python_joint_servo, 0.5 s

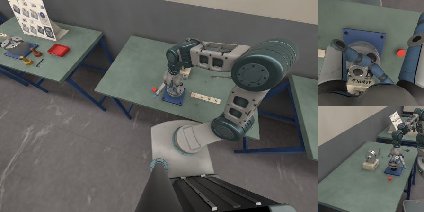R joints 78 -114 14 109 0 57 7, 383 48 105, 0 0 -100, 87 49 0, 6, tips 0 -13 128, 124 0 138, 0 12 126, -124 0 138. Torso joints 585. Base. Camera 1 158 684, 42 -4 -91, -9 -100 0
arm.servo_j([1.365, -1.994, 0.242, 1.906, -0.001, 0.994, 0.123])
arm.gripper.move(0.006)
arm.move_thumb(0.000, -0.013, 0.128)
arm.move_index(0.124, 0.000, 0.138)
arm.move_middle(0.000, 0.012, 0.126)
arm.move_ring(-0.124, 0.000, 0.138)
torso.move(0.585)
base.move(0.000, 0.000, 0.000)

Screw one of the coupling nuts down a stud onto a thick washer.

arm.servo_j([1.354, -1.985, 0.260, 1.935, -0.004, 0.944, 0.232])
arm.gripper.move(0.007)
arm.move_middle(0.000, 0.014, 0.129)
